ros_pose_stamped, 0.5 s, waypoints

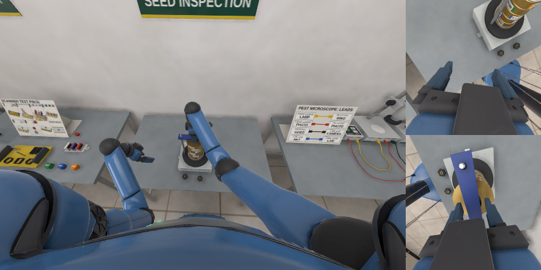R 572 83 1048, 0 0 -100, 100 1 0, 52. L 440 347 1035, 33 -26 -91, -61 -79 0, 94. Base. Camera 103 5 1720, 58 4 -81, 6 -100 0
right_pose: {position: {x: 0.5720, y: 0.0826, z: 1.0480}, orientation: {x: -0.705, y: -0.709, z: 0.001, w: 0.001}}
right_gripper: {position: 0.0517}
left_pose: {position: {x: 0.4404, y: 0.3470, z: 1.0350}, orientation: {x: 0.925, y: -0.314, z: 0.202, w: 0.071}}
left_gripper: {position: 0.0940}
base: {forward: 0.0000, left: 0.0000, turn_left: 0.000}

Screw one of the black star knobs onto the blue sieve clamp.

right_pose: {position: {x: 0.5685, y: 0.0837, z: 1.0663}, orientation: {x: -0.708, y: -0.706, z: -0.002, w: -0.002}}
left_pose: {position: {x: 0.4404, y: 0.3471, z: 1.0349}, orientation: {x: 0.925, y: -0.314, z: 0.202, w: 0.071}}
base: {forward: -0.0001, left: 0.0000, turn_left: 0.000}
